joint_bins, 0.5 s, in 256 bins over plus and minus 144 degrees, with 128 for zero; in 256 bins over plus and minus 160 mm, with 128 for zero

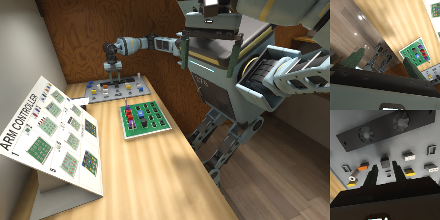R joints 116 80 -86 93 -91 89 -69, 464 -539 862, 0 0 -100, -99 14 0, 41. L joints 162 52 -85 114 -49 112 -78, 354 241 1160, 0 0 -100, 52 -86 0, 110. Torso joints 354. Base. Camera 630 556 1293, -38 -75 -54, -89 45 0

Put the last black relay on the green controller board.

125 127 127 128 127 124 129 95 128 128 128 128 128 128 128 255 128 128 128 128
